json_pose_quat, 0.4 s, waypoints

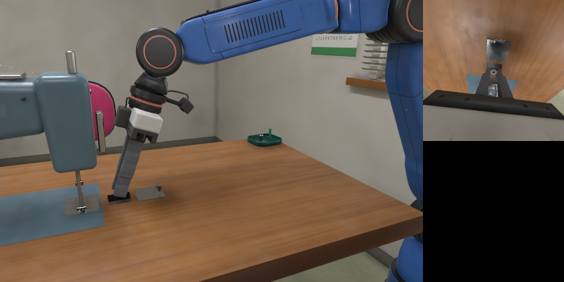R 452 727 24, 0 34 -94, -100 0 0, 19. Camera -123 774 299, 88 -37 -30, -39 -92 2
{"arm": {"position": [0.452, 0.727, 0.024], "rotation": [0.120, -0.695, 0.698, 0.123], "gripper": 0.019}}

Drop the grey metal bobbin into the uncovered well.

{"arm": {"position": [0.451, 0.728, 0.018], "rotation": [0.122, -0.695, 0.698, 0.123], "gripper": 0.009}}
